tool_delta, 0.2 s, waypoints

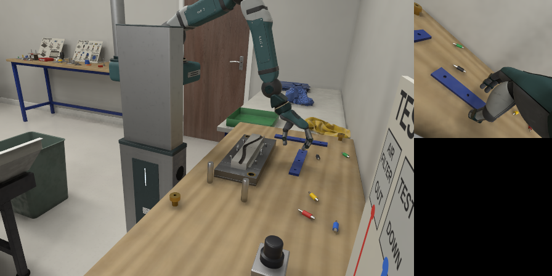R 355 411 1021, -1 100 1, 89 1 -45, 57, tips 15 11 125, 21 83 126, 4 83 125. Base. Camera 490, 1 36 93, 100 -4 0

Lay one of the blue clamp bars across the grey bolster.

R511517520499500498501t500500500i500501500m500500500 B500500500
